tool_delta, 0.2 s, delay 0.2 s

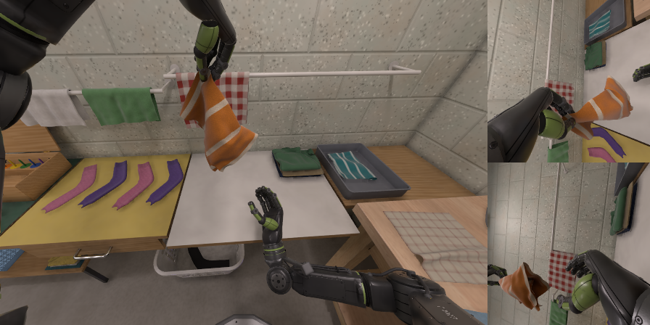R 43 397 307, -63 -66 41, 55 0 84, 51, tips 15 14 124, 21 80 125, 4 80 125, -13 80 122, -27 82 109. L -79 82 376, -42 89 18, -63 -14 -76, 0, tips 16 -43 122, 22 -58 126, 5 -59 124, -13 -53 121, -28 -54 110. Base. Head 0 40. Camera 598, 0 65 76, 100 0 0

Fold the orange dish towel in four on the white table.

R493494501498508498499t500501500i500500500m500501500r500500500l500500500 L500499497498502495499t501484493i498513495m500505498r500500500l500500500 B500500500
